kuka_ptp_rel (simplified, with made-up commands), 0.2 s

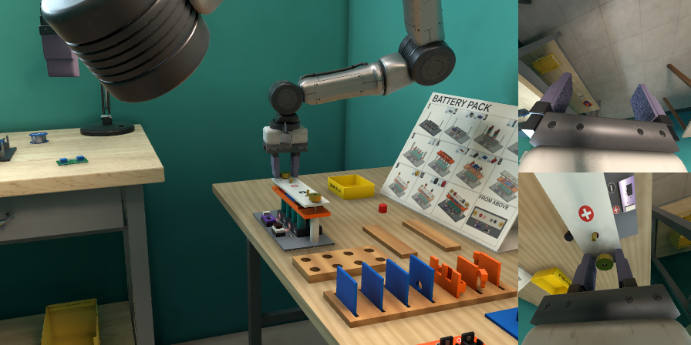R joints -18 33 -12 106 26 -80 86, 275 -345 112, 0 0 -100, 93 38 0, 32. L joints 38 35 -43 117 56 -115 57, 442 193 394, 0 0 -100, 0 100 0, 94. Torso joints 583. Base. Camera 56 836 439, 22 -94 -26, -97 -23 -1

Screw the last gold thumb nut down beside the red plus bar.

R: GRIP(34.5)
